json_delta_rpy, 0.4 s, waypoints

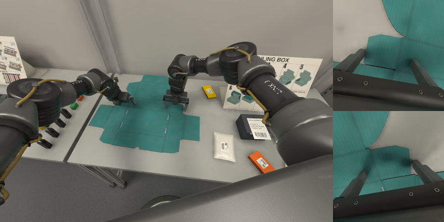R 615 -193 14, 1 2 -100, -39 -92 -3, 110. L 727 87 17, 37 -18 -91, -39 -92 3, 110. Head -14 52. Camera 122 -18 651, 60 -15 -79, -24 -97 0

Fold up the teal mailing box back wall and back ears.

{"right": {"position": {"x": 3.1, "y": 6.7, "z": -0.3}, "rotation": {"roll": 0.5, "pitch": -0.4, "yaw": 0.4}}, "left": {"position": {"x": -3.0, "y": -8.5, "z": -0.2}, "rotation": {"roll": -0.7, "pitch": 0.3, "yaw": 0.3}}, "head": {"pan": -0.1, "tilt": 0.0}}
